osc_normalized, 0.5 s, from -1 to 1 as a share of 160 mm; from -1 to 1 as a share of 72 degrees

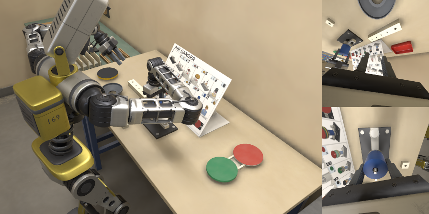R 394 -102 114, 0 0 -100, -100 -1 0, 58. L 440 209 203, 33 -55 -76, 86 51 0, 36. Base. Camera -330 -886 934, 55 57 -62, 72 -69 0

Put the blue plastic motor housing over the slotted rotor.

[0.003, -0.005, 0.006, 0.004, -0.005, -0.004, -0.29, 0.000, 0.000, 0.000, 0.000, 0.000, 0.000, 0.35, 0.000, 0.000, 0.000]
